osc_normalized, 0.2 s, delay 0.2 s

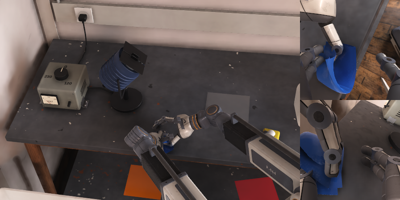R 698 -47 22, 53 73 -43, 84 -42 34, 39, tips 0 -29 145, 12 28 146, -12 28 146. L 613 -30 23, 9 -57 -82, -87 36 -34, 99, tips 0 58 146, 12 -57 147, -12 -58 147. Camera -282 581 1453, 59 -36 -73, -57 -82 -6

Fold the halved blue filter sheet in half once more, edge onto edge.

[0.000, 0.000, 0.000, 0.000, 0.000, 0.000, 0.31, 0.000, 0.000, 0.000, 0.000, 0.000, 0.000, 0.000, 0.000, 0.000, -0.008, -0.006, 0.003, 0.000, 0.000, 0.000, -0.33, 0.000, 0.000, 0.000, 0.000, 0.000, 0.000, 0.000, 0.007, -0.004]
